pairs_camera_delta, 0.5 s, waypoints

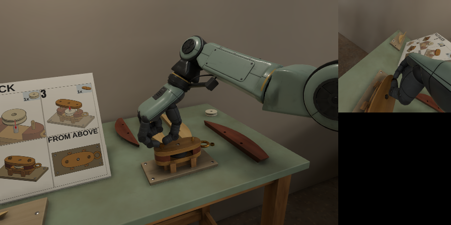R -24 90 608, 6 93 37, -94 18 -29, 0, tips 22 42 129, 24 68 131, 8 54 75, -13 51 67. Base. Camera 378, -6 -93 -36

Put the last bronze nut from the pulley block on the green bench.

position x=-1 y=-1 z=-3 rotation rx=-2.3 ry=-25.9 rz=-10.4 grip=-1 thumb thumb_x=+1 thumb_y=+10 thumb_z=-4 index index_x=+2 index_y=-10 index_z=-5 middle middle_x=+0 middle_y=+0 middle_z=+0 ring ring_x=+0 ring_y=+0 ring_z=+0 | base forward=+0 left=+0 turn_left=+0.0
